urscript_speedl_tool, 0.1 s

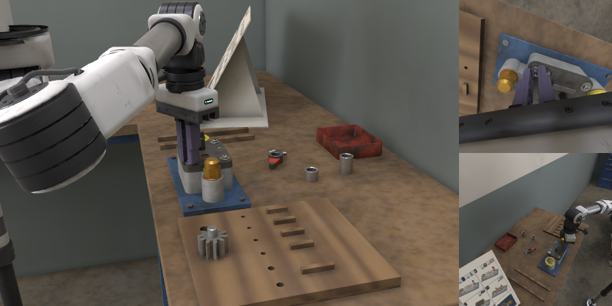R -79 305 785, 0 100 0, -70 0 71, 10. Base. Camera 383, -1 36 93, 100 3 0

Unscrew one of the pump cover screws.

speedl(in_tool([0.000, 0.000, 0.000, 0.00, 0.00, -0.91]), a=5)
rq_move(255)
set_base([0.000, 0.000, 0.00])
